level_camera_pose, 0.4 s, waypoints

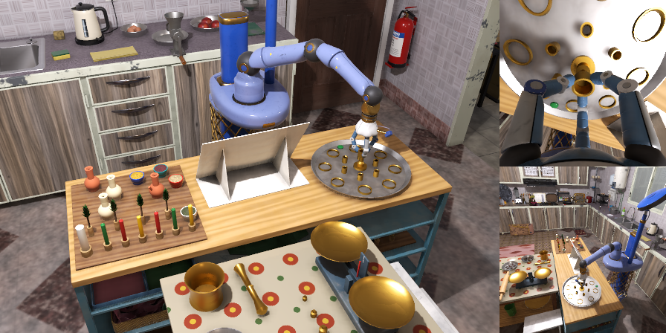R 463 1082 1585, 0 100 0, -91 0 -41, 29, tips 0 -22 146, 21 9 146, -20 11 146. Base. Camera 1176, 0 59 81, 100 0 0
R616770646500600500409500459029t500500500i500500500m500500500 B500500500

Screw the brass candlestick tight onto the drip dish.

R616770646500600500408500460038t500494500i505504500m494504501
